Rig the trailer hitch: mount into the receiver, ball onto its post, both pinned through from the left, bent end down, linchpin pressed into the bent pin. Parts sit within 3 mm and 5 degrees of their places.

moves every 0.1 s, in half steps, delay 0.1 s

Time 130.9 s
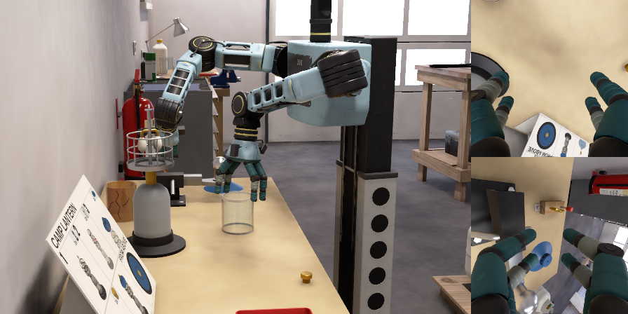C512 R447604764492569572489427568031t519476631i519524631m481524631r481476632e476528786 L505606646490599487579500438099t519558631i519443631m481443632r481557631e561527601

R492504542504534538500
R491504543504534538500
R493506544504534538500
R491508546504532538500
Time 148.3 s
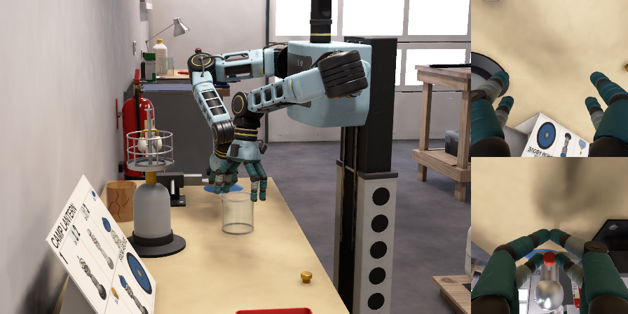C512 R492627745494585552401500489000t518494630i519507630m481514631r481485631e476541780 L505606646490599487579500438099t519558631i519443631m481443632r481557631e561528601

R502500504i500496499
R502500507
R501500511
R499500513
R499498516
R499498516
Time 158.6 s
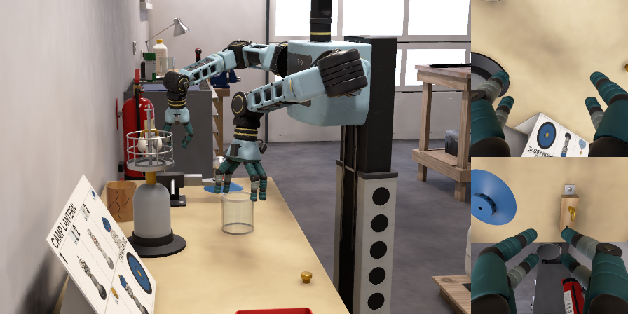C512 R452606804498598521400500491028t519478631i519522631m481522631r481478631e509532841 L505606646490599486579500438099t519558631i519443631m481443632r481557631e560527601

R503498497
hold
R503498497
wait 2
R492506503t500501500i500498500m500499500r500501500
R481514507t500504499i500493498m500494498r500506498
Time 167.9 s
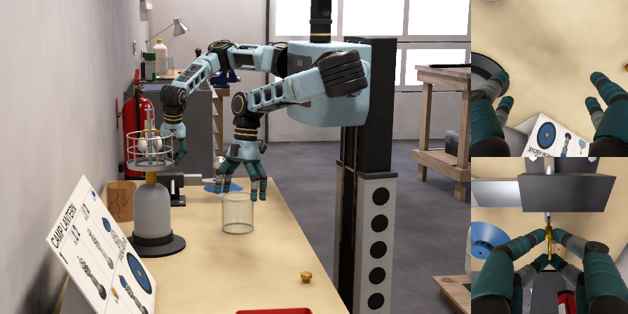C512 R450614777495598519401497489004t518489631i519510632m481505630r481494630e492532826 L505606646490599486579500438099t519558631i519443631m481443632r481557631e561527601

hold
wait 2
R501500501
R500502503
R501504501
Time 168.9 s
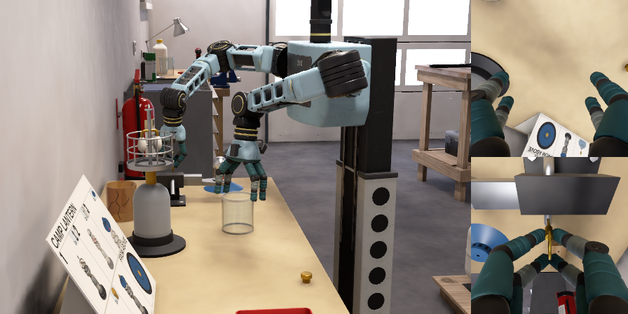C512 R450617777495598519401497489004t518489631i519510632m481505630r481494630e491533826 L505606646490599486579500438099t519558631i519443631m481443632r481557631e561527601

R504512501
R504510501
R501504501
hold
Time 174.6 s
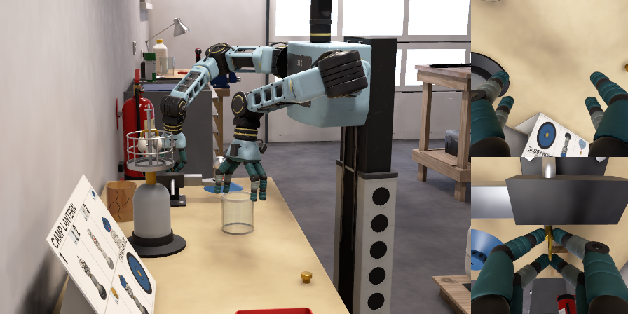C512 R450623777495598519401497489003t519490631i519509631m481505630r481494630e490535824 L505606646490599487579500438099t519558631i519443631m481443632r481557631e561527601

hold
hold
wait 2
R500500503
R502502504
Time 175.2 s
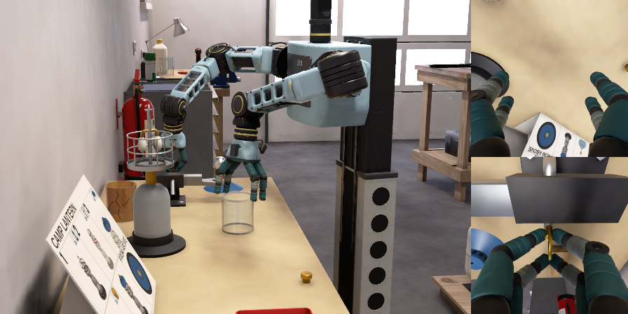C512 R450623777495598519401497489003t519490631i519509631m481505630r481494630e490535825 L505606646490599487579500438099t519558631i519443631m481443632r481557631e561527601

hold
hold
hold
hold
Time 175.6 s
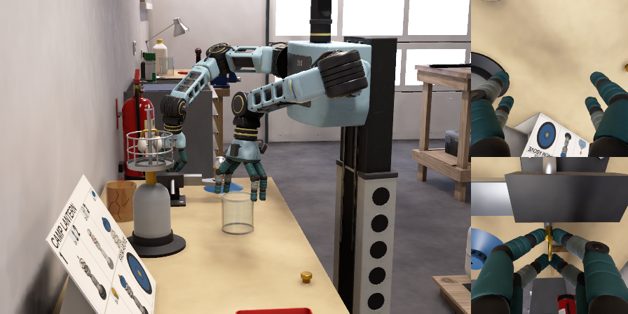C512 R450623778495598519401497489003t519490631i519509631m481505630r481494630e491535825 L505606646490599487579500438099t519558631i519443631m481443632r481557631e561527601

Rt500507497i499488495m500490495r500510495
Rt500501500i500499500m500499500r500499500
Rt500498500i500502500m500502500r500498500
Rt500496500i500504500m500504500r500496500
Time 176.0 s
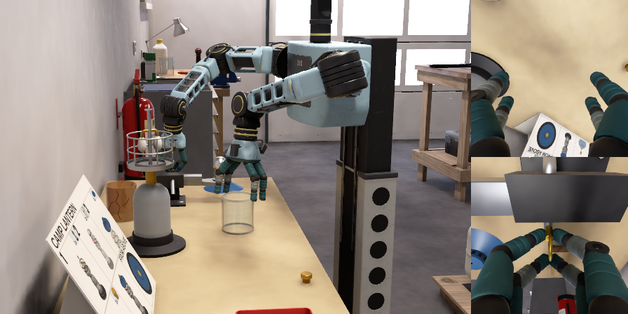C512 R450623778495598519401497489005t519489631i519510632m481505630r481493630e491535825 L505606646490599487579500438099t519558631i519443631m481443632r481557631e561527601

Rt500489500i500510499m500513500r500489500
Rt500488500i500512499m500514501r500487501
Rt500493500i500509500m500512501
Ri500504500r500494501
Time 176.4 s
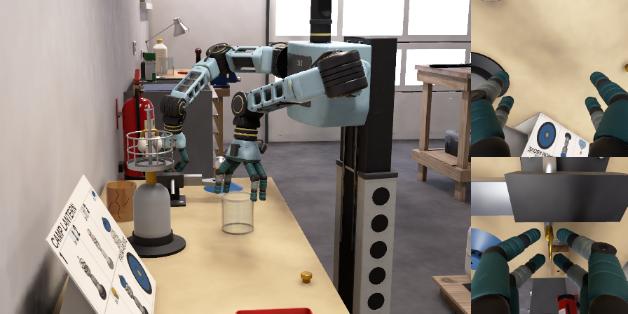C512 R450623778495598519401497489023t519479631i519519631m481515630r481484630e491535825 L505606646490599486579500438099t519558631i519443631m481443632r481557631e561527601

Rr500497500
Rm500502500r500498500
R501494501t500499500i500502500m500503500r500497500
R503486500
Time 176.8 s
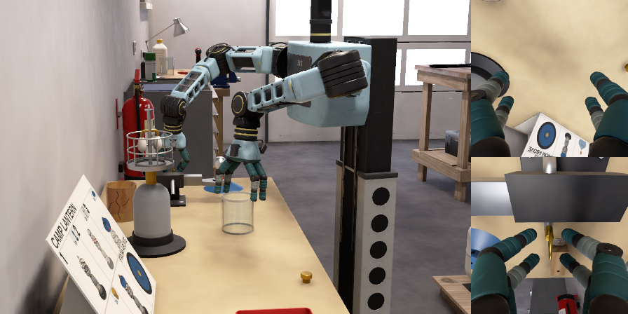C512 R450623778495598519401497489029t519477631i519522631m481522631r481478631e491535825 L505606646490599486579500438099t519558631i519443631m481443632r481557631e561527601

R503472500t500496500i500504500m500504500r500496500
R503454500
R503442500t500495500i500505500m500505500r500495500
R503434500m500504500r500496500
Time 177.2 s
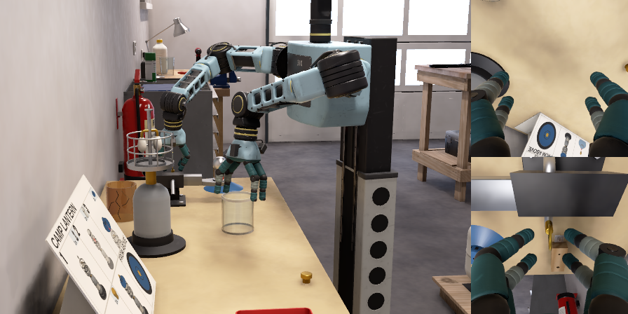C512 R450618778495598518401497489036t519474631i519526631m481526631r481474631e491534826 L505606646490599486579500438099t519558631i519443631m481443632r481557631e561527601

R503434500t500495500i500506500m500506500r500494500
R506436500501500499500e507476507
R508440497t500494500i500506500m500506500r500494500
R515444495504500498500
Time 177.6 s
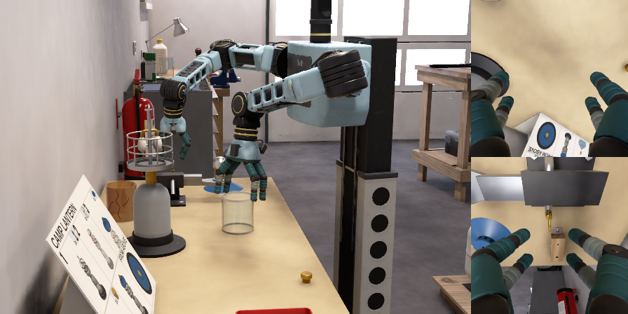C512 R450609778495598519401497489047t519468631i519532631m481531631r481469631e493531828 L505606646490599486579500438099t519558631i519443631m481443632r481557631e561528601

R525448487505502497500t500494500i500506500m500506500r500494500
R531450480505502497500
R541452472505502497500t500495500i500506500m500506500r500494500
R548456468505502497500t500496500m500505500r500495500
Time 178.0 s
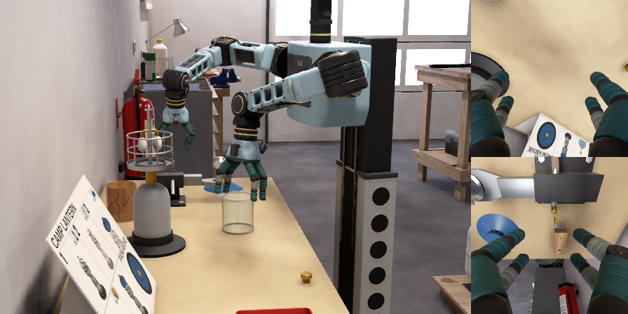C512 R453600776496598521401498490059t519462631i519537631m481537631r481463631e494528828 L505606646490599486579500438099t519558631i519443631m481443632r481557631e561528601

R551462467505502497500t500494500i500506500m500506500r500494500
R547470472m500505500r500495500
R536480478
hold
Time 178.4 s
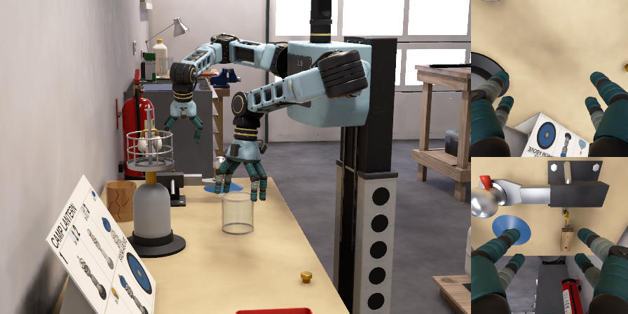C512 R461595771497597523400499490070t519456631i519543631m481543631r481457631e493526827 L505606646490599486579500438099t519558631i519443631m481443632r481557631e561528601

R511494494501500499500
hold
hold
hold
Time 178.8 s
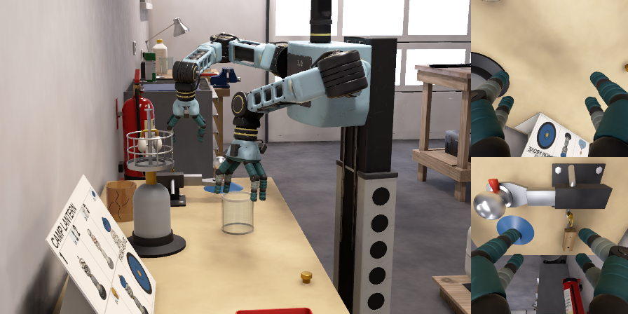C512 R462594770498597524400500490071t519456631i519544631m481544631r481456631e492526826 L505606646490599486579500438099t519558631i519443631m481443632r481557631e561528601

hold
hold
hold
hold
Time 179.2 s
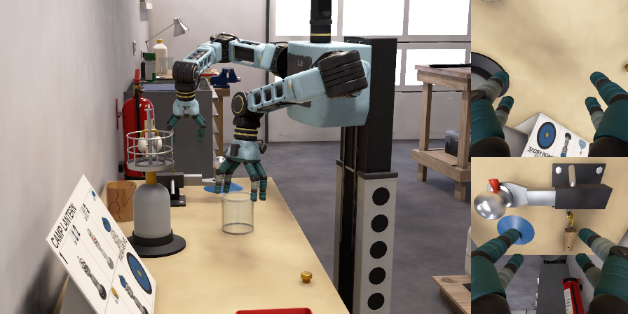C512 R462594770498597524400500490071t519456631i519544631m481544631r481456631e492526826 L505606646490599487579500438099t519558631i519443631m481443632r481557631e561528601

R501500501
hold
hold
hold
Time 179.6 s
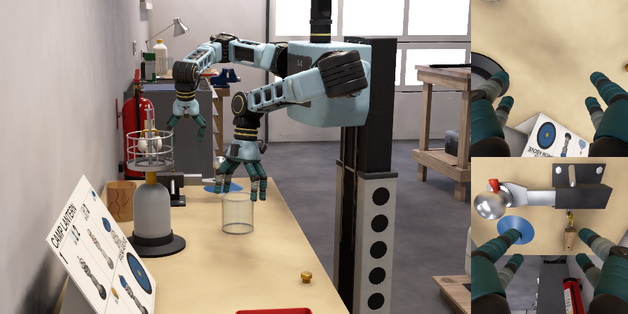C512 R462594770498597524400500490071t519456631i519544631m481544631r481456631e492526826 L505606646490599487579500438099t519558631i519443631m481443632r481557631e561528601

done
